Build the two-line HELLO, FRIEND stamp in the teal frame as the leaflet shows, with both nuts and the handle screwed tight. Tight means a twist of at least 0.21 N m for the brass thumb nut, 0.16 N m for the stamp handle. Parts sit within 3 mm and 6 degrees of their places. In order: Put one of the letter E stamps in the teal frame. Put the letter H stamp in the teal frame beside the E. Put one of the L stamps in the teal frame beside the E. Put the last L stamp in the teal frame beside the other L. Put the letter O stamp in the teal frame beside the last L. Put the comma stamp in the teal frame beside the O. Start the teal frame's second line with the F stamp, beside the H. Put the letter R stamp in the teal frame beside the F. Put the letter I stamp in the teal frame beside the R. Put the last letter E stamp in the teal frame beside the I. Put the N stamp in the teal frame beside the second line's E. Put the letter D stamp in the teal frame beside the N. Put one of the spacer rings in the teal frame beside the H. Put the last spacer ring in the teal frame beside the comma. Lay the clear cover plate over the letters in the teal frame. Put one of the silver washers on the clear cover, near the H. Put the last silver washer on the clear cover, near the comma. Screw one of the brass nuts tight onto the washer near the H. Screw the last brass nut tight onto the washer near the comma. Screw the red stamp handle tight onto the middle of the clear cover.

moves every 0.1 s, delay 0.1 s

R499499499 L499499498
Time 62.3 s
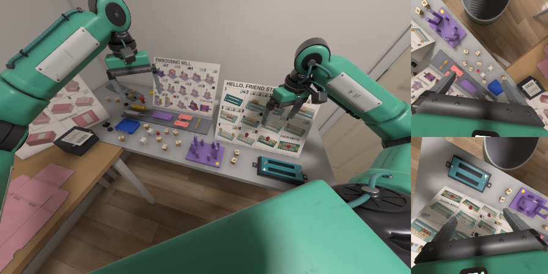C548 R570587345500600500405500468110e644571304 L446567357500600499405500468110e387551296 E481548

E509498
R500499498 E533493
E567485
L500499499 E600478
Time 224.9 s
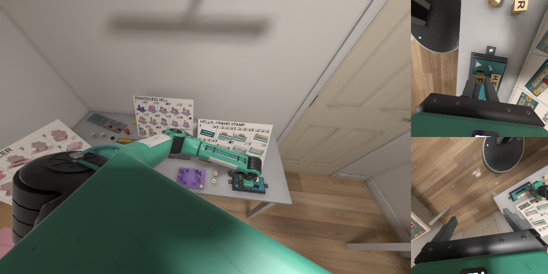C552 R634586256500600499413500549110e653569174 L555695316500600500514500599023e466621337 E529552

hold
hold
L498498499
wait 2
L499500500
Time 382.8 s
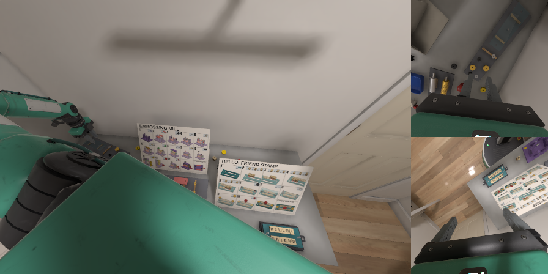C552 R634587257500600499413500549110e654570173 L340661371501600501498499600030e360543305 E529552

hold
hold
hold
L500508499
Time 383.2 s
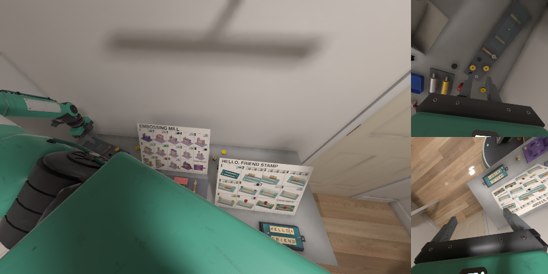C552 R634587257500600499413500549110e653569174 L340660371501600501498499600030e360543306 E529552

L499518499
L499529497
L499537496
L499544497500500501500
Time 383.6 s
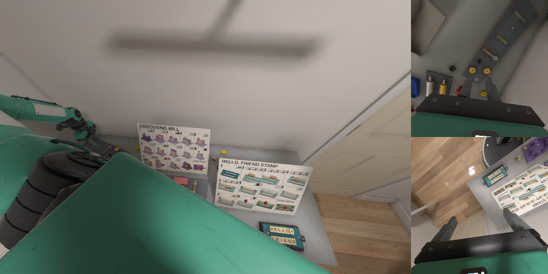C552 R634587257500600499413500549110e654569174 L340672371501600501498499600030e361551309 E529552

L499547499
L499541499
L499533498
L499523497
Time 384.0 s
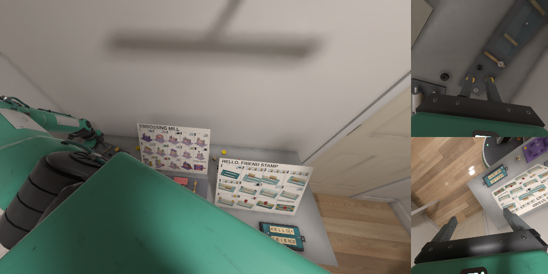C552 R634586257500600499413500549110e654569173 L339688371500600500498500600030e364562314 E529552

L500518497
L500513498
L501512498
L501510498
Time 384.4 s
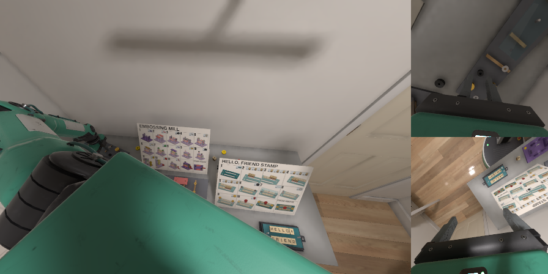C552 R634587257500600499413500549110e653569173 L339696370500600500498500600030e366570317 E529552

L500508498
L500504499500499500500
L500502499
L500500499
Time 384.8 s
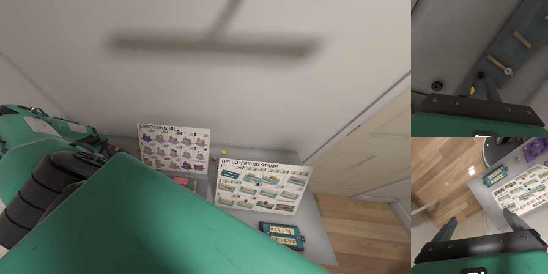C552 R634587257500600499413500549110e654569173 L339700370500600500497500600030e367573317 E529552

hold
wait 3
L500500499
L500501499
L500502500
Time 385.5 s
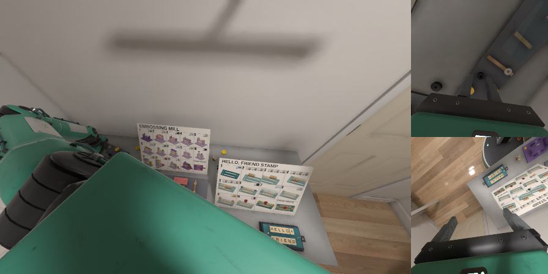C552 R634587257500600499413500549110e653569173 L339700370500600500497500600030e367574317 E529552

L499503501500500501500
L499505501
L499505500
L499504500
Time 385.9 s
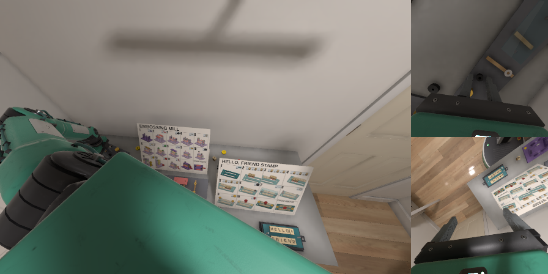C552 R634587257500600499413500549110e653569173 L339702371500600500497500600030e368576318 E529552

L499503500
L501503500
hold
L501500499
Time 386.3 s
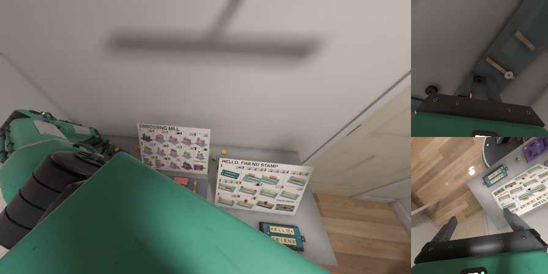C552 R634587257500600499413500549110e654569173 L339704371499600500497500600030e369579318 E529552

L500499499
hold
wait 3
L500499498500500500470
hold
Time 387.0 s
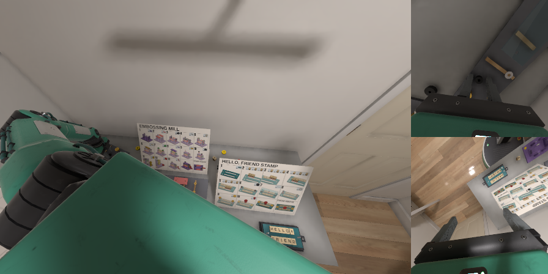C552 R634587257500600499413500549110e653569173 L339704371499600500497500600029e369579318 E529552

hold
hold
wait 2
L501490499
L501480500
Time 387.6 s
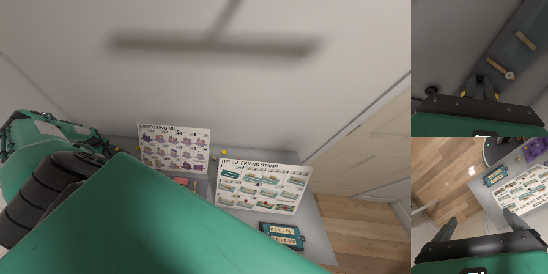C552 R634587257500600499413500549110e653569173 L339704371499600500497500600016e369579318 E529552

L500468500
L502461499
L502454497
L503452496
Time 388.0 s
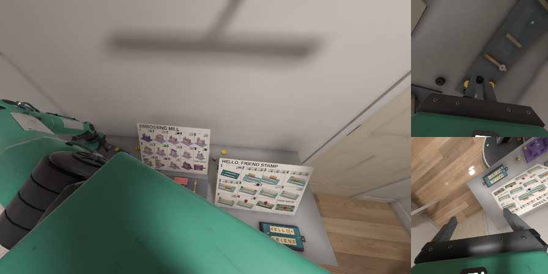C552 R634587257500600499413501549110e654569173 L339691371499600500497500600016e365568316 E529552

L505450494
L507450494500500499500
L506457494
L505466494
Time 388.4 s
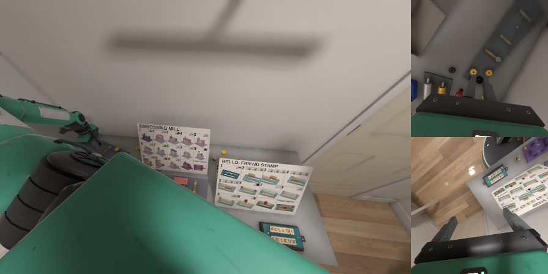C552 R634587257500600499413501549110e654569173 L341670369499600501497499600016e361549309 E529552

L504475495e497483488
L503482497
L502490498
hold
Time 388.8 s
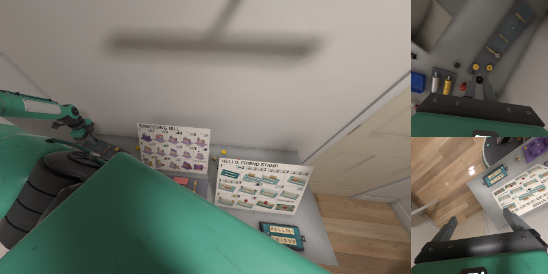C552 R634586257500600499413500549110e654570174 L343660368500600500497500600016e359540304 E529552

hold
hold
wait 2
B496495500
B490486501
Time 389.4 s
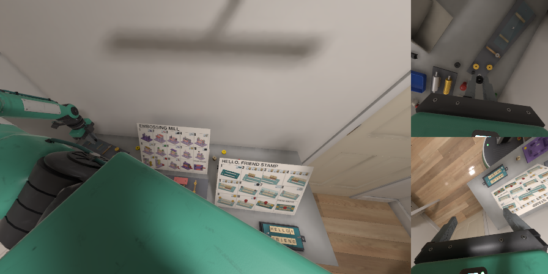C552 R634586257500600499413500549110e654569174 L343660368500600500497500600016e359540304 E529552

B482476501
B475468501
B469460501
B465453502
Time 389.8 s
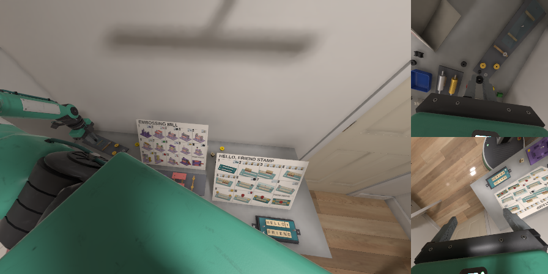C552 R635586255500600499413501549110e654568171 L343660367500600500497500600016e360539302 E529552

B462449502
B461447502
B461448502
B462449503
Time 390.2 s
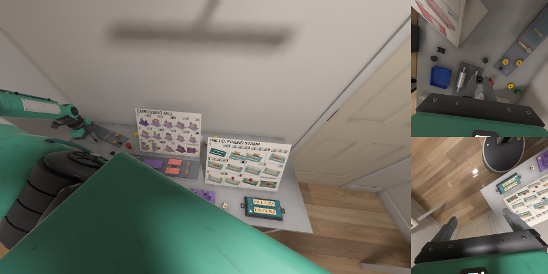C552 R634586256500600499413500549110e654569173 L343660368500600500497500600016e359539304 E529552

B465453502
B469459502
B475467501
B481475501
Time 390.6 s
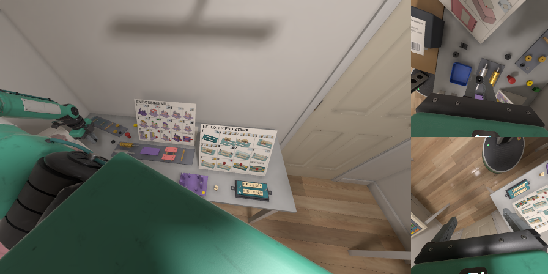C551 R634586257500600500413500549110e653570175 L343660369500600501497499600016e359540305 E529552

B489485500
hold
hold
hold
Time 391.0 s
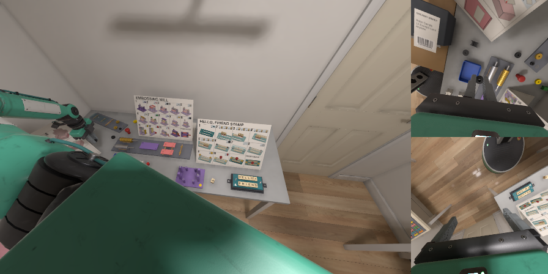C551 R634586257500600500413500549110e653570176 L343659369500600501497499600016e359540306 E529552

L499500499
hold
hold
hold
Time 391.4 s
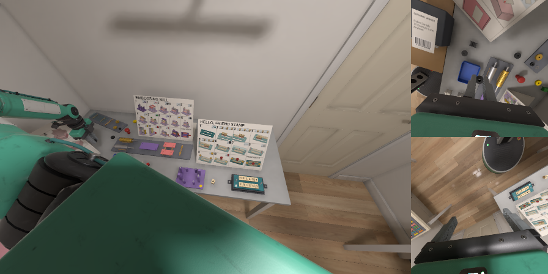C552 R634586256500600499413501549110e654569173 L343660368500600500497500600016e360540304 E529552

hold
hold
hold
L508498496
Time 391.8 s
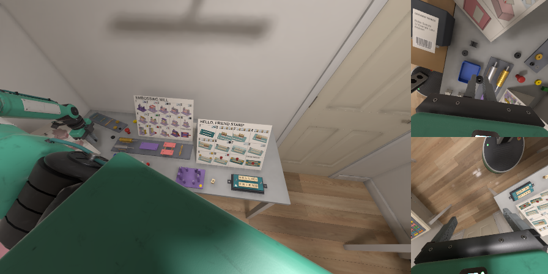C552 R634586257500600499413500549110e654570174 L343660368500600500497500600016e359540304 E529552

L517498492
L527498490500501500500
L535498489
L543499488500501500500
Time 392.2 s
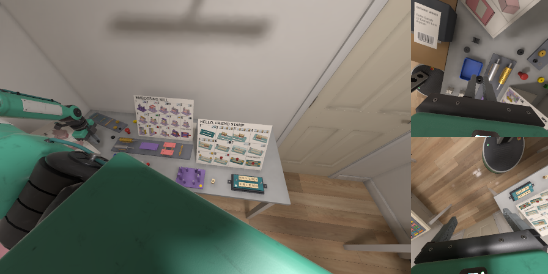C552 R634586257500600499413500549110e654569174 L349660366500600500498500600016e360537303 E529552

L548499487500501500500
L550499487500501499500
L549498487500501499500
L550498487
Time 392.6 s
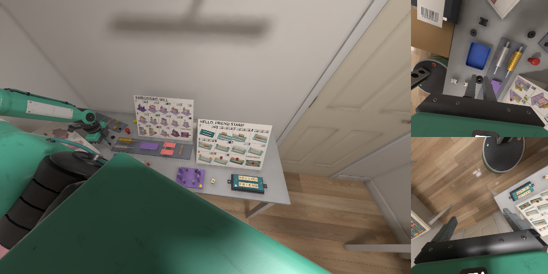C552 R634586257500600499413500549110e654570174 L368660361499600500499500600016e360532303 E529552

L551498486500501500500
L550498485500502500500
L549497485
L548497485500501499500
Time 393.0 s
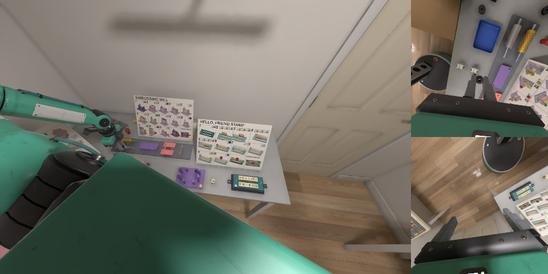C552 R634586257500600499413500549110e653569174 L389659355499600500501500600016e361531304 E529552

L548498484
L549498484500501500500
L549498484500501500500
L549498486500501499500
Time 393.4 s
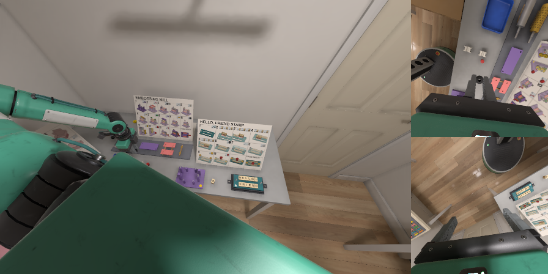C552 R634586257500600499413500549110e653569174 L413658348499600501503499600016e361538308 E529552

L548499488500501499500
L549500488500502500500
L550501487
L549500486500501500500
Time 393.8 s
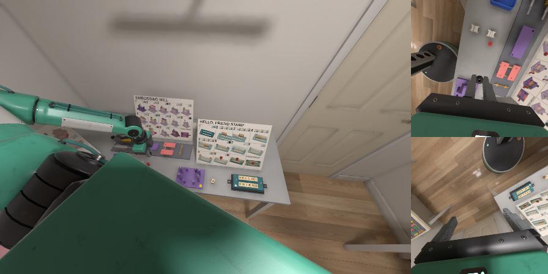C552 R634586257500600499413500549110e653569174 L431658343500600501504499600016e362549312 E529552

L549498485500501500500
L549498487500502500500
L548499489
L549501490500502500500e528554520
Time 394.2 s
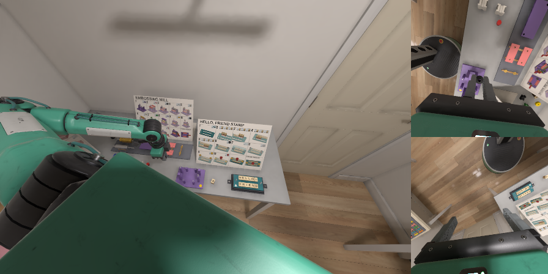C552 R634586257500600499413500549110e653569174 L454658337500600500507500600016e369576320 E529552

L550502490
L551503490500502500500
L552504489
L552503491500502499500
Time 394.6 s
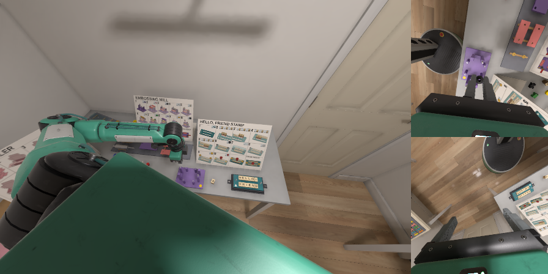C552 R634586257500600499413500549110e653569173 L476659333499600500509500600016e386598328 E529552

L550502492500502499500
L547503493501502500500
L545504492501502500500
L546504491
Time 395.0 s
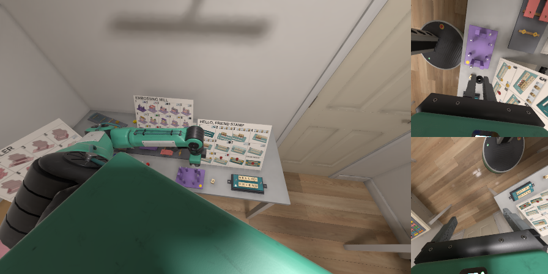C552 R634586256500600499413500549110e653569173 L494661330500600500511500599016e401610333 E529552

L548504491500501499500
L550507491
L551510491500501500500
L549514491500502500500
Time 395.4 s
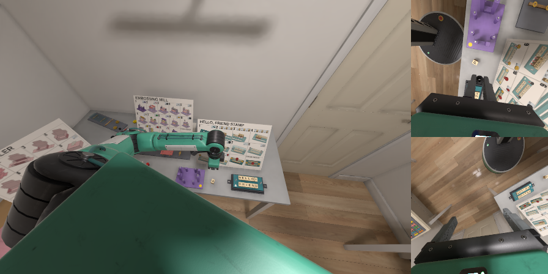C552 R634586256500600499413500549110e653569173 L518664326500600500513500599016e429623335 E529552

L546516493
L544517494
L541518495
L534519497
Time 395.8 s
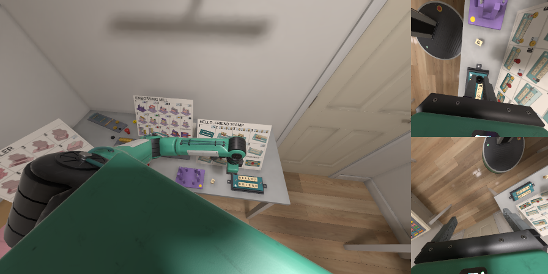C552 R634586256500600499413500549110e653569173 L538671323499600500515500599016e448628333 E529552

L525519498
L512518499
L502516499
L497512500
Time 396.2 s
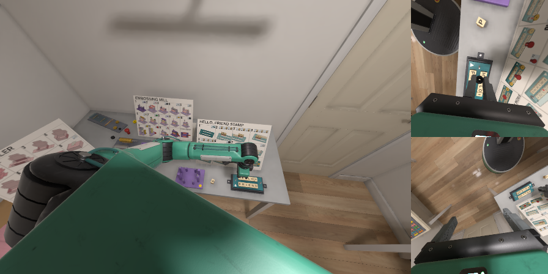C552 R634587256500600499413500549110e652569173 L547678322499600500515500599016e454629331 E529552

L498510500
L498508500
L498507500
L498505500
